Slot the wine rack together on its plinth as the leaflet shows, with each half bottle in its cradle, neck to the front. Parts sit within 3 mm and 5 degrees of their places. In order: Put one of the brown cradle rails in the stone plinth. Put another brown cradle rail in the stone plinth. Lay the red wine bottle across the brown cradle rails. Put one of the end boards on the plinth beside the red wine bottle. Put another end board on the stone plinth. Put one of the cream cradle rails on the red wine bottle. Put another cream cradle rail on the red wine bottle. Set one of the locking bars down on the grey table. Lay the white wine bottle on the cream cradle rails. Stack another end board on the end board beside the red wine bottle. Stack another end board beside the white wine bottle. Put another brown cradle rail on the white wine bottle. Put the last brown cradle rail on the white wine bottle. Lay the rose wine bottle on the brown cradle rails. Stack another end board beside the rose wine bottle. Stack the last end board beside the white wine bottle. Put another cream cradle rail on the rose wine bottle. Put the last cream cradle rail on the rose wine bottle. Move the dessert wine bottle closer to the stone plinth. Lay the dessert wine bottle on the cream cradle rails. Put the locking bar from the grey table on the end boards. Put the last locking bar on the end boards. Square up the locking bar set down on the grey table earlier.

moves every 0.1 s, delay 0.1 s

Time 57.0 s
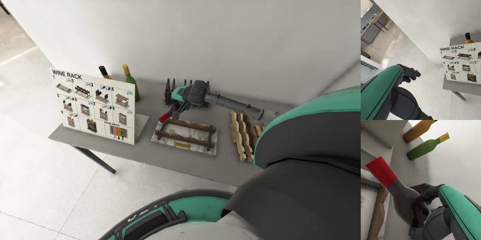C553 R505611357521593532424495565051t516515624i524581625m507581625r490543556l478542551e592572296 L369518294500600501544501410096t515512623i521394624m504394625r487393622l472396602e379537221 E473550

R484511475497483492500
R483511474497483493500
R484511475498482493500
R485510476498483493500
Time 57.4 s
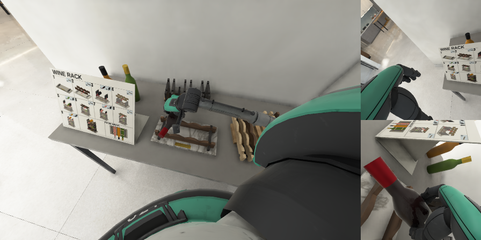C553 R498617347523591534410506544051t515515624i524581625m507581625r490543556l478542551e590573297 L369518294500600501544501410096t515512623i521394624m504394625r487393622l472396602e379537221 E473550

R487508479498486494500
R492504487499491496500
R497500495
hold
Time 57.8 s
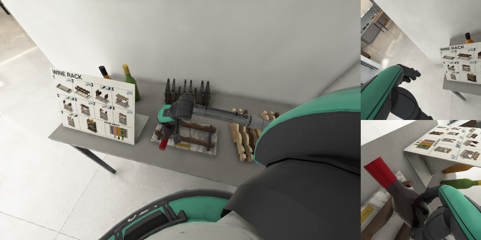C553 R493621339524590537404515525051t515515624i524581625m507581625r490543556l478542551e587575298 L369518294500600501544501410096t515512623i521394624m504394625r487393622l472396602e379537221 E473550

hold
hold
hold
R500498498
